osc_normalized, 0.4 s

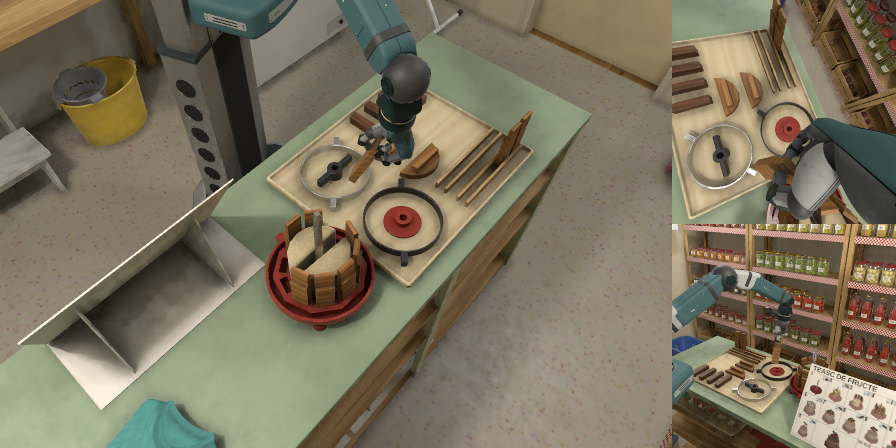R 509 -330 218, -67 -4 -74, 73 16 -67, 8, tips 18 31 107, 18 61 108, 6 46 63. Base. Camera 720 -993 992, -22 52 -83, 92 39 0

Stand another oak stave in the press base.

[-0.238, -0.256, 0.061, -0.043, 0.053, -0.811, 1.00, 0.000, 0.000, 0.000, 0.000, 0.000, 0.000, 0.000, 0.000, 0.000, 0.000, 0.000, 0.000]
